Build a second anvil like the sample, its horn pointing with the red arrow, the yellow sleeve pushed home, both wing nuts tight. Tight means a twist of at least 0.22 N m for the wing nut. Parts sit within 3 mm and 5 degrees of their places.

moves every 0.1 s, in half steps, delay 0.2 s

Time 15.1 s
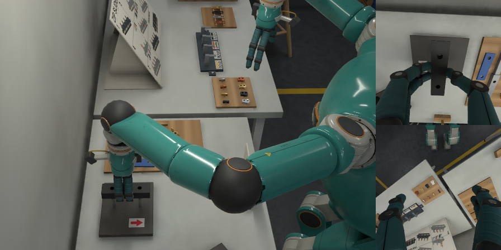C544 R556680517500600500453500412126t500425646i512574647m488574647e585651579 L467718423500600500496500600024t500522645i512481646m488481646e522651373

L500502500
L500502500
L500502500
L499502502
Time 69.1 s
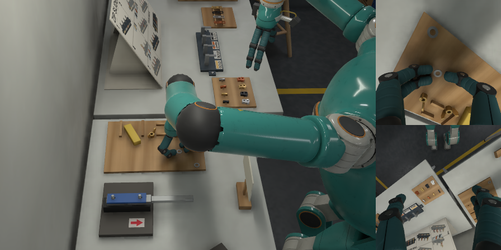C544 R557680517500600500453500412126t500425646i512574647m488574647e585651579 L499738473500600500419500442019t500518629i512482631m488482631e509648406

hold
Lm500501500
Li500500499
hold
Lt500501500
Li500500501
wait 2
Lm500499500
Lt500500501
Lt500497500i500503500m500503500
Lt500495500i500505500m500505500
hold
Lt500496500i500505500m500505500
Li500505500m500504500
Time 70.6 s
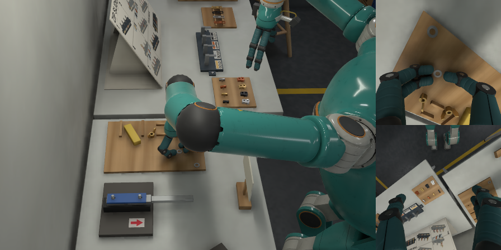C544 R557680517500600500453500412126t500425646i512574647m488574647e585651579 L499738473500600500419500442012t500515629i512486630m488486630e509648406

Lt500497500m500504500
Lt500497500i500504500m500504500
Lt500501500i500505500m500505500
Lm500505500
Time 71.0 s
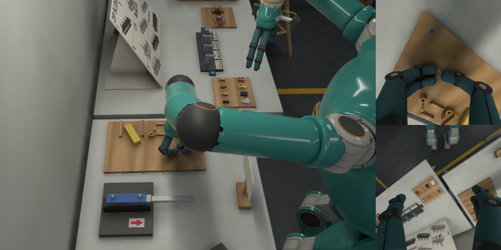C544 R557680517500600500453500412126t500425646i512574647m488574647e585651579 L499738473500600500419500442005t500513629i512491631m488490631e509648406

Lt500499500i500502500m500503500
Lt500496499i500501499m500501499
Lt500495498i500501498m500501498
hold
Lt500495498i500503498m500503498
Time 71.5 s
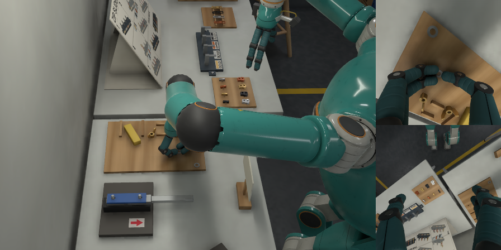C544 R557680517500600500453500412126t500425646i512574647m488574647e585651579 L499738473500600500419500442004t500514630i512492631m488492631e509648406

hold
hold
hold
hold
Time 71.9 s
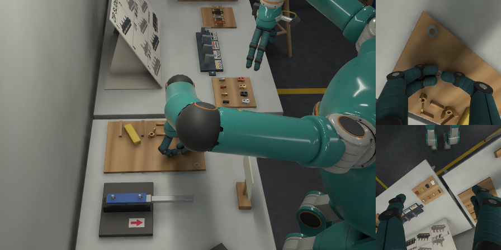C544 R557680517500600500453500412126t500425646i512574647m488574647e585651579 L499738473500600500419500442004t500513630i512492630m488491631e509648406

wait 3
L500500500
L502496501
L502488501
L500482500
L500484500
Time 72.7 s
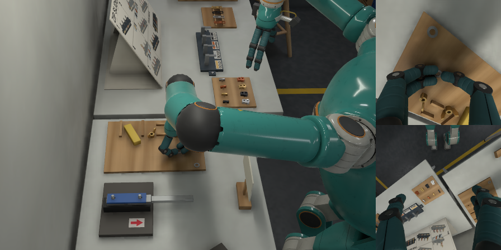C544 R557680517500600500453500412126t500425646i512574647m488574647e585651579 L500737473500600500419500442004t500513630i512492630m488491631e509648406

L500490500
hold
L500498500
hold
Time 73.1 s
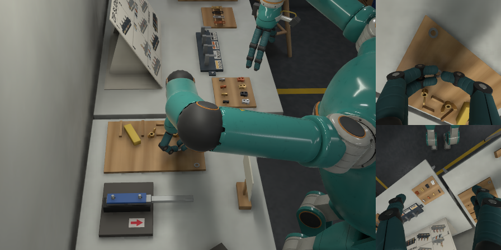C544 R557680517500600500453500412126t500425646i512574647m488574647e585651579 L499735473500600500419500442004t500513630i512492630m488491631e509647405

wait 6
L499490497
L496480494
L491470489
L487464483
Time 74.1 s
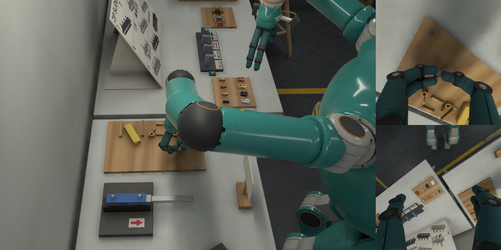C544 R557680517500600500453500412126t500425646i512574647m488574647e585651579 L499733472500600500419500442004t500513630i512492630m488491631e510646404

L481468476
L475474468
L473478467
L473480467
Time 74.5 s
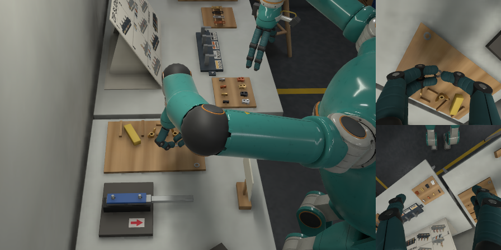C544 R557680517500600500453500412126t500425646i512574647m488574647e585651579 L496726468500600500419500442004t500513630i512492630m488491631e512644398

L471484467
L469486466e510498476
L472488465e512494479
L472490465
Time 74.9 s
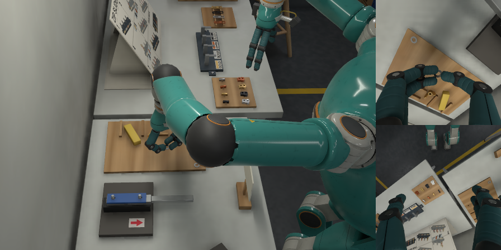C544 R557680517500600500453500412126t500425646i512574647m488574647e585651579 L489722460500600500419501442004t500513630i512492630m488491631e514644392

L469492466
L469494466
L471496467
L472498465
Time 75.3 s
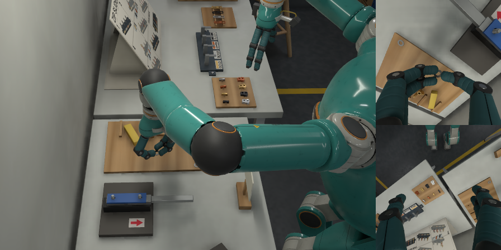C544 R557680517500600500453500412126t500425646i512574647m488574647e585651579 L483720453501600500419501442004t500513630i512492630m488491631e516645387

L471498462
L471500462
L471502462
L472504465
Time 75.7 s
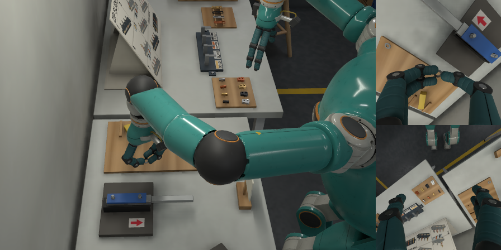C544 R557680517500600500453500412126t500425646i512574647m488574647e585651579 L477719446501600500419501442004t500513630i512492630m488491631e517646384

L470504464
L469504462499500502500
L470504464
L472504465
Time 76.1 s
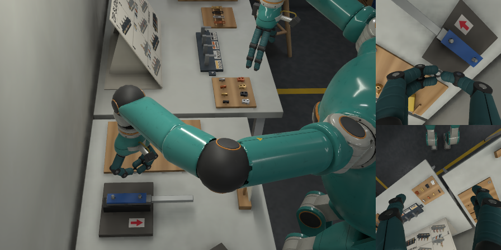C544 R557680517500600500453500412126t500425646i512574647m488574647e585651579 L470720436501600500419500442004t500513630i512492630m488491631e518648381

L472504465
L472504465e500498500
L474506470
L481508476
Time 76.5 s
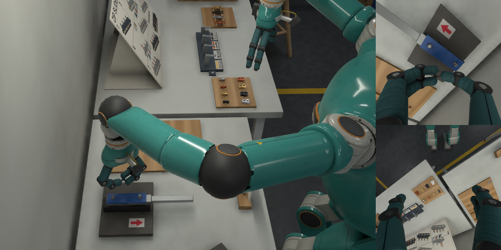C544 R557680517500600500453500412126t500425646i512574647m488574647e585651579 L464721429500600500419500442004t500513630i512492630m488491631e519649380

L488510481
L491506489
L495502496
L498500499
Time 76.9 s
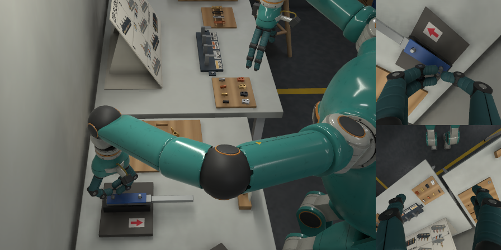C544 R557680517500600500453500412126t500425646i512574647m488574647e585651579 L460723423500600500419500442004t500513630i512492630m488491631e518650380

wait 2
L500502500
hold
L500504500
hold
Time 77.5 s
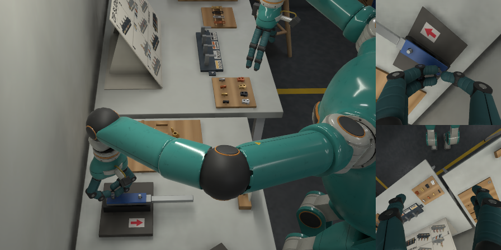C544 R557680517500600500453500412126t500425646i512574647m488574647e585651579 L459723423500600500419500442004t500513630i512492630m488491631e518650380

hold
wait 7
L498502499
L498504499
L500504500
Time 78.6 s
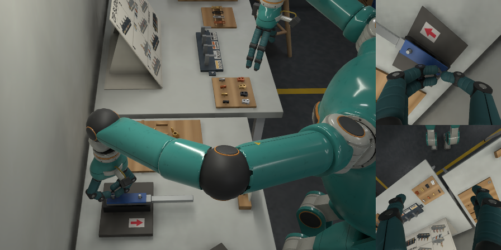C544 R557680517500600500453500412126t500425646i512574647m488574647e585651579 L459723423500600500419500442004t500513630i512492630m488491631e518650380

L501504498
L501506498
hold
L500504500
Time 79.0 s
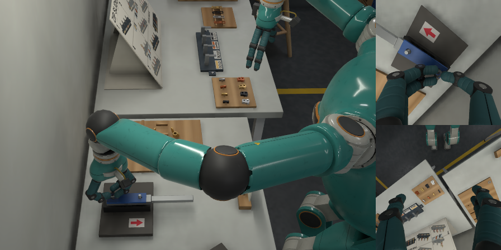C544 R557680517500600500453500412126t500425646i512574647m488574647e585651579 L459725423500600500419500442004t500513630i512492630m488491631e518650380

hold
L500502500
hold
hold
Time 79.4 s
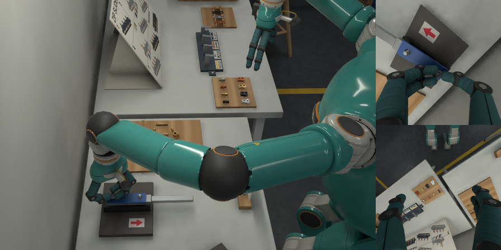C544 R557680517500600500453500412126t500425646i512574647m488574647e585651579 L459725423500600500419500442004t500513630i512492630m488491631e518651380

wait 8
L500502500
hold
L500504500
hold
L500502500
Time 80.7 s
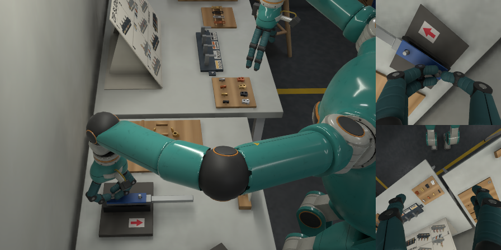C544 R557680517500600500453500412126t500425646i512574647m488574647e585651579 L459726423500600500419500442004t500513630i512492630m488491631e518651380

L500502500
hold
L502502501
hold
L500502500
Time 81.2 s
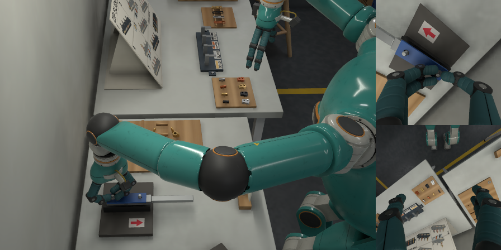C544 R557680517500600500453500412126t500425646i512574647m488574647e585651579 L459726423500600500419500442004t500513630i512492630m488491631e518651380

hold
hold
hold
hold
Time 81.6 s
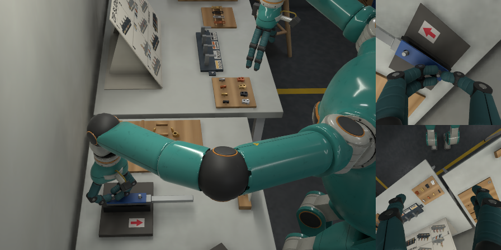C544 R557680517500600500453500412126t500425646i512574647m488574647e585651579 L459727423500600500419500442004t500513630i512492630m488491631e518651380

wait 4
Lt500496498i500502499m500503499
Lt500500498i500498499m500498499
Lt500504499i500493500m500494500
Lt500506499i500491500m500492500
hold
Lm500496500
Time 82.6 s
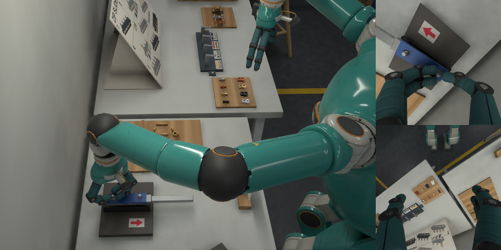C544 R557680517500600500453500412126t500425646i512574647m488574647e585651579 L459727423500600500419500442012t500516629i512487630m488486630e518651380

hold
hold
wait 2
L500490500
L502478501
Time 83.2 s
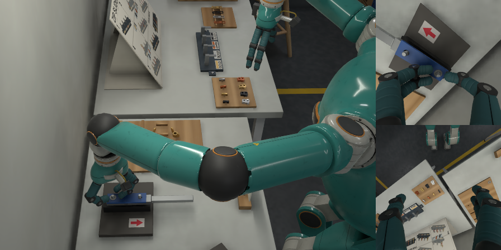C544 R557680517500600500453500412126t500425646i512574647m488574647e585651579 L459727423500600500419500442019t500519629i512483630m488482630e518651380

L511470510
L523470520501502498500
L530480529
L535488533500502500500
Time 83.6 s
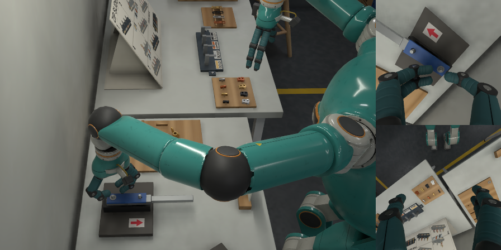C544 R557680517500600500453500412126t500425646i512574647m488574647e585651579 L461722424500600500419500442019t500519629i512483630m488482630e519650379

L539496535500504500500
L541500533
L542502531500502500500
L541502529500504500500
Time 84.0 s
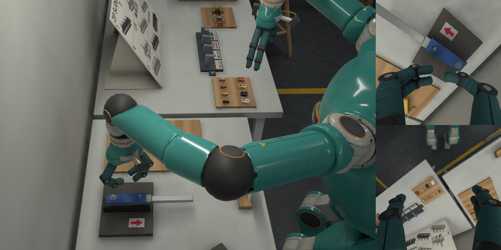C544 R557680517500600500453500412126t500425646i512574647m488574647e585651579 L470719433500600500417500444019t500519629i512483630m488482630e520648378

L541504527
L543506528501502498500e501492503
L543508528501502498500e501490504
L543508528500504500500
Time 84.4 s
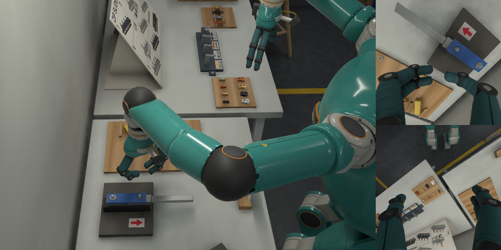C544 R557680517500600500453500412126t500425646i512574647m488574647e585651579 L480720439500600500416500446019t500519629i512483630m488482630e520647378

L543510528
L543510529500502500500
L543512529501504498500
L545512530
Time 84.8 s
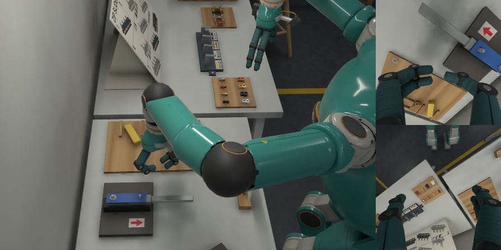C544 R557680517500600500453500412126t500425646i512574647m488574647e585651579 L488722444500600500415500447019t500519629i512483630m488482630e520647379

L545514530500502500500
L543516528500504500500
L541518527
L541518527501504498500e491494520
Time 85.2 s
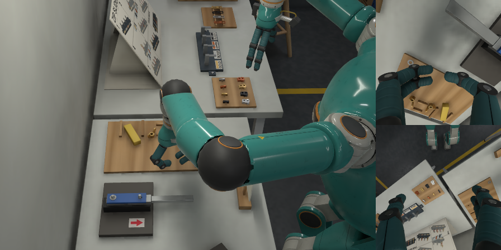C544 R557680517500600500453500412126t500425646i512574647m488574647e585651579 L499726452500600500413500450019t500519629i512483630m488482630e518646383

L542518525500504500500e492490525
L540520524502504501500
L531524521
L523526514500502500500
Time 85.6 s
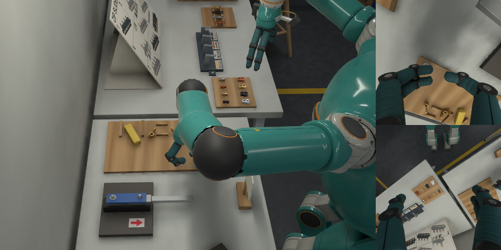C544 R557680517500600500453500412126t500425646i512574647m488574647e585651579 L507729457500600500412500452019t500519629i512483630m488482630e516645387

L516520510
L511514506
L505512504
L499512502
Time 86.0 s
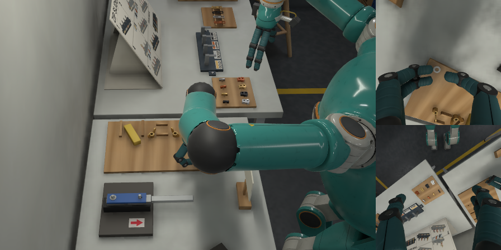C544 R557680517500600500453500412126t500425646i512574647m488574647e585651579 L512734460500600500412500453019t500519629i512483630m488482630e514646392

L498510499
L498508499
hold
hold
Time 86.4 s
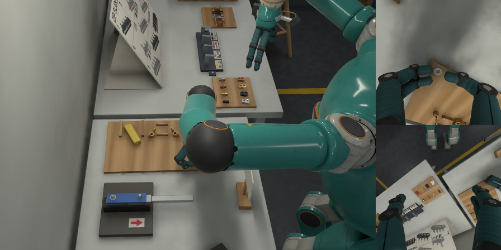C544 R557680517500600500453500412126t500425646i512574647m488574647e585651579 L512737460500600500412500453019t500519629i512483630m488482630e513647392

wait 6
L500502500
hold
L500504500
L500506500
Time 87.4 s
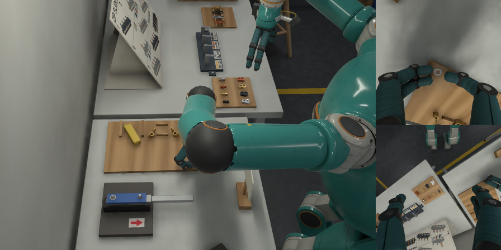C544 R557680517500600500453500412126t500425646i512574647m488574647e585651579 L512737460500600500412500453019t500519629i512483630m488482630e513647392

L502506501
L502504501
L500504500
L500504500
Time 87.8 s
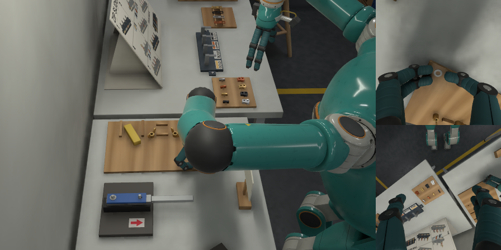C544 R557680517500600500453500412126t500425646i512574647m488574647e585651579 L512738460500600500412500453019t500519629i512483630m488482630e513648393

hold
L500502500
Li500499501
L500502500
Lt500499501m500500501
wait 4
Li500499501
hold
hold
Lt500501500
Lt500497500i500503500m500503500
Lt500495500i500505500m500505500
Lm500505500
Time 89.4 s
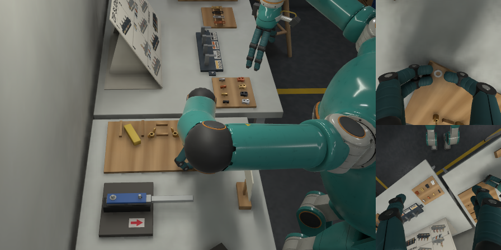C544 R557680517500600500453500412126t500425646i512574647m488574647e585651579 L512738460500600500412500453018t500518629i512483631m488483631e512648393

Lt500496500i500505500m500505500
Lt500497500i500505500m500505500
Lt500497500i500505500m500505500
Lt500497500i500505500m500505500
